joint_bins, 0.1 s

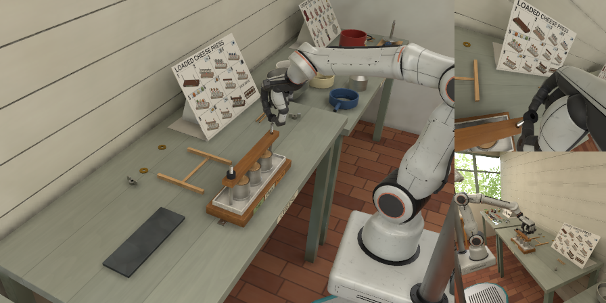R joints 19 -18 124 -36 49 26, 488 -189 1026, 1 -1 -100, 72 -70 2, 9, tips 25 44 154, 25 86 156, 9 64 89, -15 61 80, -31 59 73. Torso joints 419. Camera 95 1032 1772, 34 -75 -56, -91 -41 0

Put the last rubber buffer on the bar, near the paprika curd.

128 128 129 128 126 129 0 128 128 128 128 128 128 128 128 128 128 128 128 128 128 128 128
